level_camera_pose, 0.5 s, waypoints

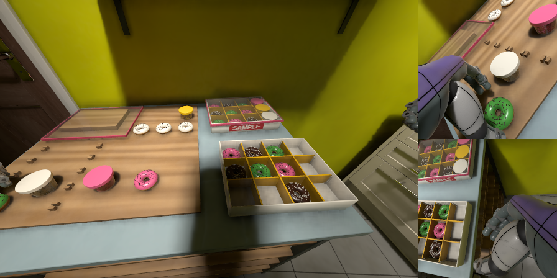R 420 141 219, -65 61 -46, -2 59 81, 39, tips 15 20 124, 21 74 125, 4 74 125, -12 75 122. L -469 269 133, 0 100 0, -32 0 -95, 69, tips 15 -5 124, 24 -89 126, 6 -89 125, -10 -40 66. Base. Camera 322, 0 65 76, 100 0 0
R605535305435561454498559581039t500500500i500500500m500500500r500500500 L383567283500600500468500405069t500500500i500500500m500500500r500500500 B500500500

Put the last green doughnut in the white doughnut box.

R605535305436562455498558581039m500500499 L384570283500600500476500403068r500501499
